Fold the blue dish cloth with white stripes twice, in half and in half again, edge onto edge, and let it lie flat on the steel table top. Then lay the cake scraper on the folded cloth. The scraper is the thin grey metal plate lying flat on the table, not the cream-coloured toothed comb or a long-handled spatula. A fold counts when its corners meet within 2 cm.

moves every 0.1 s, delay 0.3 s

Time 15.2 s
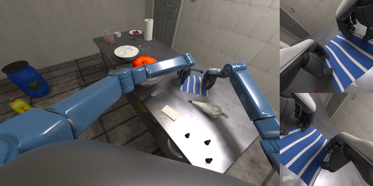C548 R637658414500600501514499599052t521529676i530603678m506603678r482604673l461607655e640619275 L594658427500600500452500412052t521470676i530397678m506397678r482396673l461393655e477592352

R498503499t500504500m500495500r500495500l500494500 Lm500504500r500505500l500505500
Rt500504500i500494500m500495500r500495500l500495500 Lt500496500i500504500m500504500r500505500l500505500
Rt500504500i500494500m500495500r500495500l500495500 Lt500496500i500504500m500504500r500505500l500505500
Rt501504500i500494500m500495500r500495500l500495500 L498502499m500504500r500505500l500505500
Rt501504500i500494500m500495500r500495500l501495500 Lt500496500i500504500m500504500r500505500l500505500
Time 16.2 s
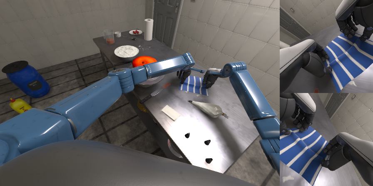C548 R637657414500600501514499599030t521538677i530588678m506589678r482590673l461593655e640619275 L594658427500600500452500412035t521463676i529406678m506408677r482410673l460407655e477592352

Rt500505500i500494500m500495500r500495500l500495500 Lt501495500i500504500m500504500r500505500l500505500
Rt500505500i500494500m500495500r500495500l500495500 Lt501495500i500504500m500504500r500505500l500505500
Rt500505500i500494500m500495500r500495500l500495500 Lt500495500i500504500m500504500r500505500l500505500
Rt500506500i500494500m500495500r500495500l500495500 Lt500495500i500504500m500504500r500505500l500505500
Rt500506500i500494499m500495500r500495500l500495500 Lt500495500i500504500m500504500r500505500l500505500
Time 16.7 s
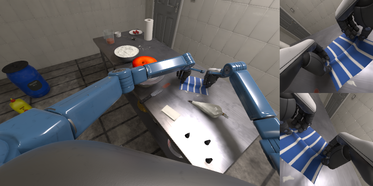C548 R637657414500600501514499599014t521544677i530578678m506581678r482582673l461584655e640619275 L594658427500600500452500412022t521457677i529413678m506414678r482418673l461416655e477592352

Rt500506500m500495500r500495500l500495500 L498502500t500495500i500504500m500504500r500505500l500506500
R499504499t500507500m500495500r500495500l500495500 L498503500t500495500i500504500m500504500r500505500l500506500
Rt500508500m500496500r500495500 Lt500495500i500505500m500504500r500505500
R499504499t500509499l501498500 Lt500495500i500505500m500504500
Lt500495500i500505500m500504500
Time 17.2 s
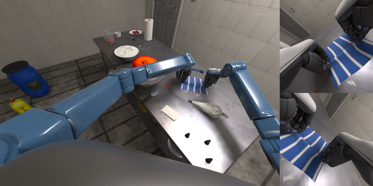C548 R637657414500600500514500599000t521550677i530571678m506573678r482574673l460576655e640619275 L594658427500600500452500412009t521450677i530419678m506421678r482426673l460424655e477592352

R500503500t501515495i499494498m500496498 Lt500494500i500505500m500505500
Rt502524492i499488496m500494497 Lt500494500i500506500m500505500
R499503499t503531488i498484494m501492496 Lt500498499i500504499m499500500
Rm501493496 Lt501487496i500508497m500503498
L498503499t502477492i499513495m500506497
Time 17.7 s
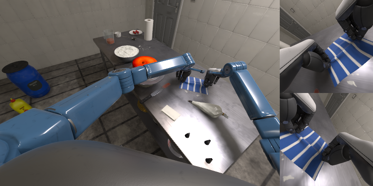C548 R637657414500600500514500599000t521554678i530573679m506570678r482570673l461573655e640619276 L594658427500600500452500412000t521445677i530425679m506427678r482430673l461427655e477592352

Lt503471489i498516494m501508497
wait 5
R499498499 L498498499
R499494499 L498494499e503492502
R499488499 L498488499e502487504
R499484499 L498484499e503485504
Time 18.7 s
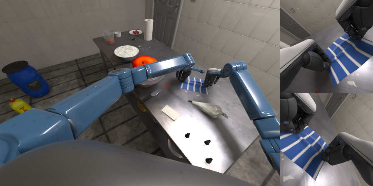C548 R637657414500600500514500599000t521555678i529572678m506570678r482570673l461573655e640619275 L594658427500600500452500412000t521444677i530426679m506429678r482430673l461427655e476592352

R499484499 L498484498
R499487499 L498487498
R499492499
L499497499
hold
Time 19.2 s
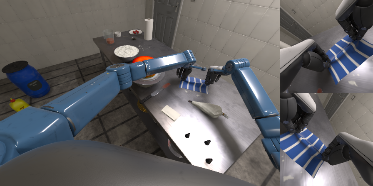C548 R637652413501600500513500599000t520555678i529572678m506570678r482570673l461573655e641617275 L594652426500600501452501412000t521444677i530426679m506429678r482430673l461427655e474587354

R499499499
hold
hold
hold
hold
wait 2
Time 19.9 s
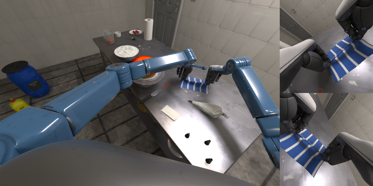C548 R637651413501600500513500599000t520555677i529572678m506570678r482570673l461573655e641617275 L594651426500600500452500412000t521444677i530426679m506429678r482430673l461427655e474586354

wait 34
R499497499 L499497499
R499489501 L499490501
R500480503 L500481503
R501471506 L500472505
R501468508 L501468507e511475503
R502468512502500499500 L503468512502501499500e510468504
R504471516504500499500 L505471517504501499500e514466502
R506477521506500498500 L506477521506500498500e515477498
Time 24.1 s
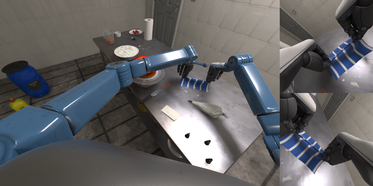C548 R637644415501600500514500599000t520555677i529572678m506570678r482570673l461573655e641614278 L594645428500600500452501412000t521444677i530426679m506429678r482430673l461427655e475583355

R507482524508500497500 L507481524508499497500
R506488521508500497500 L506488520507500497500
R504491515506501498500 L504492515506500498500
R501495508 L501495508
R499496502502500499500
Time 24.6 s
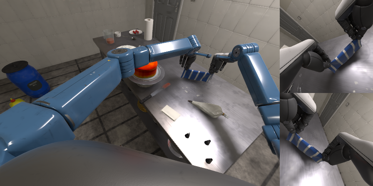C548 R640631425503600508513492599000t520555677i529572678m506570678r482570673l461573655e640608285 L598632438503600508452508413000t521444677i530426679m506429678r482430673l461427655e479569356

L498498498501500499500
hold
hold
hold
hold
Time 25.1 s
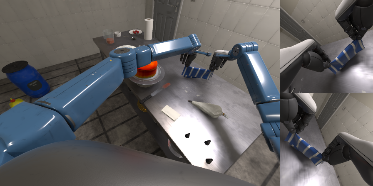C548 R642629430505599513513487598000t520555677i529572678m506570678r482570673l461573655e639607286 L599630443504599513452513413000t521444677i530426679m506429678r482430673l461427655e481568356

hold
L498499498
hold
hold
L499498498
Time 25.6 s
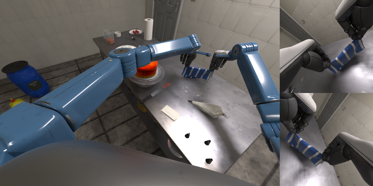C548 R642629430505599513513486598000t520555677i529572678m506570678r482570673l461573655e639607286 L599630443505599513452514413000t521444677i530426679m506429678r482430673l461427655e481569356

hold
hold
hold
hold
hold
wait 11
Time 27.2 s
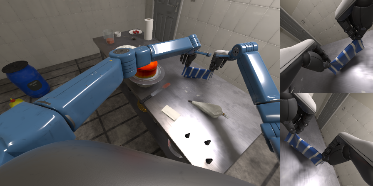C548 R642629430505599513513486598000t520555677i529572678m506570678r482570673l461573655e639607286 L599630443505599513452514413000t521444677i530426679m506429678r482430673l461427655e481569356

hold
hold
hold
hold
hold
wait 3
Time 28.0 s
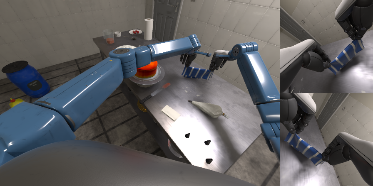C548 R642629430505599513513486598000t520555677i529572678m506570678r482570673l461573655e639607286 L599630443505599513452514413000t521443677i530426679m506429678r482430673l461427655e481569356

hold
hold
hold
hold
hold
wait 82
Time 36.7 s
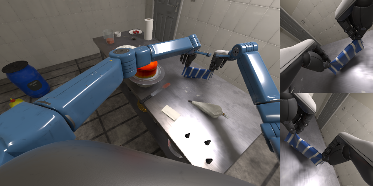C548 R642629430505599513513486598000t520555677i529572678m506570678r482570673l461573655e639607286 L599630443505599513452514413000t521443677i530426679m506429678r482430673l461427655e481569356

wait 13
R498502494504500499500 L496502494504500499500
R496506489507500498500 L494506488507500498500
R494511483509500497500 L493510483509500497500
R493511480510500497500 L493510480510500496500e478514504
R490513474509500497500 L490512474509500497500e478514504
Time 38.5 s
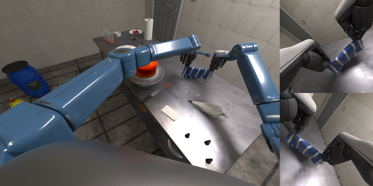C548 R642629429505599515513484598000t520555677i529572678m506570678r482570673l461573655e639609285 L599630442505599515452516414000t521443677i530426679m506429678r482430673l461427655e479569356

R489513469507500498500 L488513468506500498500e478516502
R488512466504499499500 L488513465503500499500e482515501
R488512465502500499500 L488511465502500499500e484514500
R488513465 L488513465e488512500
R488515466 L488515467
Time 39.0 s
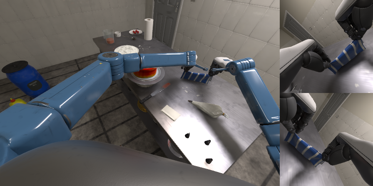C548 R638635419511595531512468594000t520555677i529572678m506570678r482570673l461573655e644621266 L596636431511594531454532417000t521443677i530426679m506428678r482430673l461427655e464576360

R489517469 L489517470
R490519472499499500500 L490520472
R491521475 L491521475e496512497
R492522477 L492522477
R494520482 L493519482
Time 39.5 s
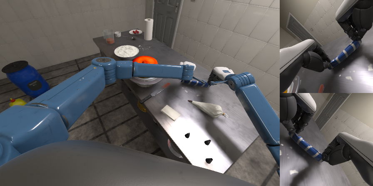C548 R633643402512594533512465593000t520555677i529572678m506570678r482570673l461573655e647628249 L590643415512593534454535418000t521443677i530426679m506428678r482430673l461427655e455583360

R495516487 L494516487
R497508493 L496509493
hold
R499498499
hold
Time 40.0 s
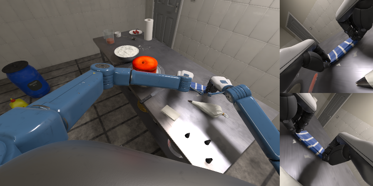C548 R630653392511594533511466593000t520555677i529571678m506570678r482570673l461573655e646632238 L587654404512594533454535418000t521443677i530426679m506428678r482430673l461427655e452590359

hold
hold
hold
L499498500
hold
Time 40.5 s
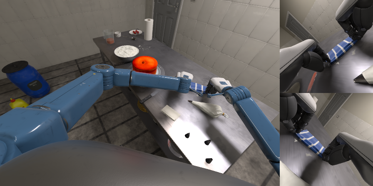C548 R629654391511594533511466593000t520557677i529568677m506571678r482570673l461573655e646632237 L587655404511594533454534418000t521443677i530426679m506428678r482430673l461427655e452590358

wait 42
Rt504524491i500491496m500495497r500502500l499502500 Lt503476491i499514494m500505497r500498500l500498500
Rt503507496i501505500m500507499r499510500l499509501 Lt502493496i500498499m500493499r499489501l499489501
Rt502486500i501521502m500524502r499528502l498522501 Lt500515499i500483499m500479499r499473502l499478501
Rt502477500i502529501m500526500r500522501l500522500 Lt500525500i500478500m500475500r500479500l500477500
Ri500522500m500519500r501510498l501513499 Lt500525502i500481500m500483501r501490498l502488499
Ri499512499r501507498l501509499 Lt500512501m500492501r501493499l501491499
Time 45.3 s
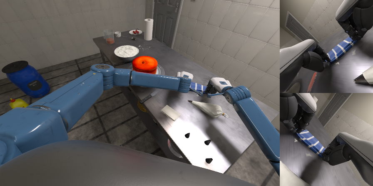C548 R629654391511594533511466593000t519556676i530570678m506575677r482577673l460580656e646632237 L587655404511594533454534418000t521441675i530422679m506423677r482422673l460420656e452590358

Ri499504499 Li500498499m500498500r500494500
hold
hold
hold
hold
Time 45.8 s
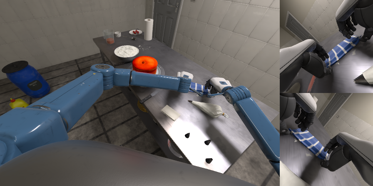C548 R629654391511594533511466593044t522534676i530598678m506599678r483600672l461602655e646632237 L587655404511594533454534418044t521467677i530401678m506401678r482401673l461398655e452590358

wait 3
R499494499 L498495498
R498484497 L498486497
R499474497499500500500 L497477497e501488504
R502469499497498501500e514480513 L497471499498500501500e500482505
R508470503493495502500e517474520 L495470505495500502500e500480506
R513475508490494502500e515472527 L493473515491499503500e501479506
R515481511489493503500e510474531 L491479523489499504500e502479505
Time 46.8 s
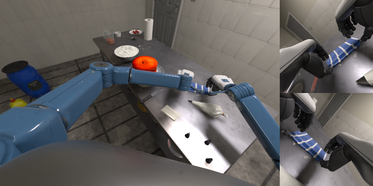C548 R629647390511594532511467594044t522534677i530599678m506599678r483600672l461602655e648630238 L586649403511594533454534418044t521467677i530401678m506401678r482400673l461397655e451588359

R515484513488492503500 L491482526488500504500
R515486513488492503500 L490484525488500504500
R515486512489492503500 L491484524488499503500
R514487511490493502500 L492486522489499503500
R511489508492494502500 L493489516492500502500
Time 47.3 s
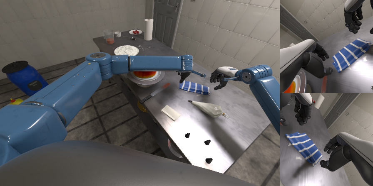C548 R636638395504599514500486599044t522534677i530599678m506599678r483600672l461602655e655616250 L582638412505599516453516413044t521467677i530401678m506401678r482400673l461397655e451577362

R506492505495496501500 L495492510496500501500
hold
L498497500500500500500
hold
hold
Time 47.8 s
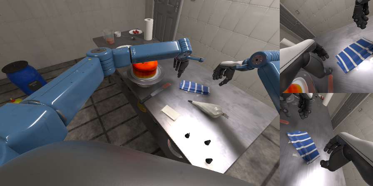C548 R642633398499600499489501599044t522534677i530599678m506600678r483600672l461602655e654607264 L579633420500600500453500412044t521467677i530401678m506401678r482400673l461397655e454571362

L500502499501496500500t500495500i500502500m500503500r500504500l500503500
L502504498501491501500t500492500i500506500m500507500r500507500l500507500e517498498
L504507497501488502500t500490500i500509500m500509500r500510500l500510500
L504507496501486502500t500495500i500510500m500505500r500506500l500505500
L504509496501485502500t500496500i500505500m500505500r500506500l501505500
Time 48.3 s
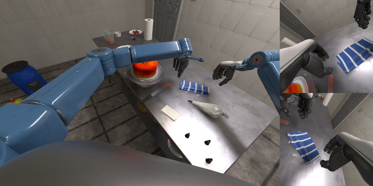C548 R642633398500600500490500599044t522534677i530599678m506600678r483600672l461602655e655607264 L579634420500600500456500410040t521464677i530402678m506403678r482403673l461399655e455571362

L504509497501484503500t500496500i500504500m500504500l501504500
L503509497500484503500t500492498i500503499m500502499l500503500
L504509496501485503500t500499500i500501500m500501500
L504510496501485503500t500497499i500501500m500501500
L504510496501485503500t501490497i500505499m500504499
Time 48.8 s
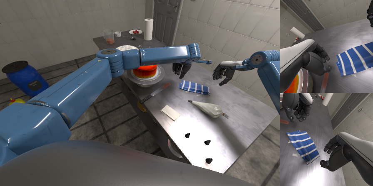C548 R642633398500600500490500599044t522534677i530599678m506600678r483600672l461602655e654607264 L582639419496600500482500402020t522454677i530413678m506413678r482413673l461410655e466572360

L504509497501485503500t500499500i500501500m500501500
R499498500 L504509496501485503500t499505502i500498501
L504509496501484502500t499507502e538501484
L504509497501484502500
L504508497501485503500
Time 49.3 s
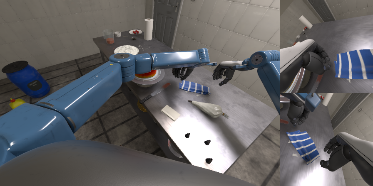C548 R642633398500600500490500599044t522534677i530599678m506600678r483600672l461602655e654607264 L584644418492600499510500401011t522448675i530417677m506415677r482414673l461410655e480574356

L504509496501486503500
L503507497501488502500
L501504497501491502500
L499502498
L499500498501499501500
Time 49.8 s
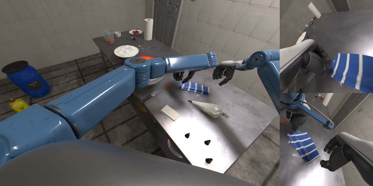C548 R642633399500600500490500599044t522534677i530599678m506600678r483600672l461602655e654607265 L586649417489599497537501407017t521453676i530414678m506414678r482414673l461410655e496575347

hold
hold
L498506498
L498513498
L497517497500500499500
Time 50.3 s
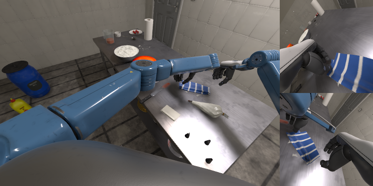C548 R642633399500600500490500599044t522534677i530599678m506600678r483600672l461602655e654607265 L587651417487599497543503410017t521453676i530414678m506414678r482414673l461410655e503576343

L498513498
L498507498
hold
L498500498
hold
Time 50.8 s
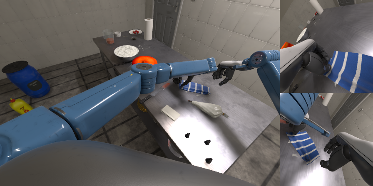C548 R642633399500600500490500599044t522534677i530599678m506600678r483600672l461602655e654607265 L586657416488599497543503410017t521453676i530414678m506414678r482414673l461410655e503579342

hold
hold
hold
L498501498i500499499
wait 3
Lt501504501i500498501m500497500r500497500l500498500
L498500498500502500500t501508501i500494501m500493500r500493500l500494500
L497500498500504500500t501514500i500491500m500491500r500491500l500491500
L497501497500505500500t500518500i500487500m500490500r500490500l500490500
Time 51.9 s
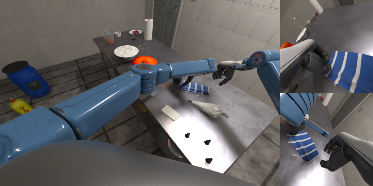C548 R642633399500600500490500599044t522534677i530599678m506600678r483600672l461602655e654607265 L587657416488599497543502410017t521452676i530414677m506414678r482413673l461410655e503580342

L497501497500504500500t500520500i500487500m500490500r500490500l500490500
L498500497500504500500t500518500i500492500m500492500r500492500l500493500
L498500497500505500500t500513500i500498500m500496500
L498500497500505500500
L498501497500505500500t500502500
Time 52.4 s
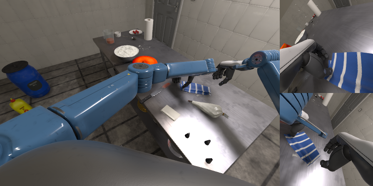C548 R642633399500600500490500599044t522534677i530599678m506600678r483600672l461602655e654607265 L586657416488599498537502407052t521471676i530397678m506399678r482398673l461396655e499580344

L498501497500505500500t500499500i500501500r500501500
L497501497500504500500t500484499i500507499m500504499r500505500l500504500
L497500498501504500500t501471496i500513497m500507498r500506500l500505500
L497500498501505501500t502466493i499515497m500508498
L497500498500505500500t499507502i500493501m500496501r500496500l500496500
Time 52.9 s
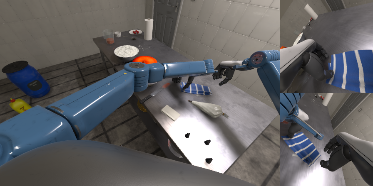C548 R642633399500600500490500599044t522534677i530599678m506600678r483600672l461602655e654607265 L586658415488599499528502404060t522478676i530397678m506397678r482396673l461394655e495581347

L498499497500504500500
L497500497500504500500i501487503
L498502496500505500500t500511502
L497502496500505500500t500509501i500499500
L497502496500505500500t500509501
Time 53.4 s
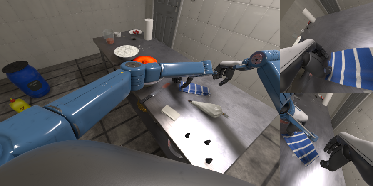C548 R642633399500600500490500599044t522534677i530599678m506600678r483600672l461602655e654607265 L586658414487599501521503402045t521464676i530399677m506398677r482397673l460394655e491581349

L497502496500504500500t500508501
L497501496500504500500t500507501
L497501495500505500500
L497501496500505500500t500505501
L498501497
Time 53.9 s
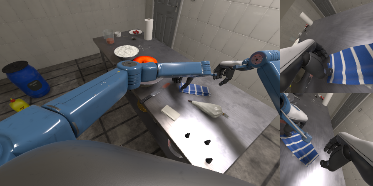C548 R642633399500600500490500599044t522534677i530599678m506600678r483600672l461602655e654607265 L585657413487599501512503401052t521471676i530396678m506397678r482396673l460393655e487581351

Lt499503501
Lt499502500
Lt499501500
L498498499
L498494499t500500501
L498490499t500499500
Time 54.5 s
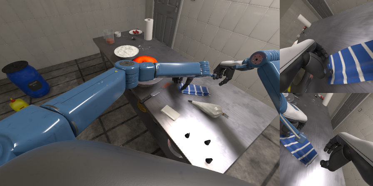C548 R642633399500600500490500599044t522534677i530599678m506600678r483600672l461602655e654607265 L585657412488599501507502400055t521473677i530396678m506397678r482396673l460393655e484582352

L499487498t500497499
L499488498
L499492499
hold
hold
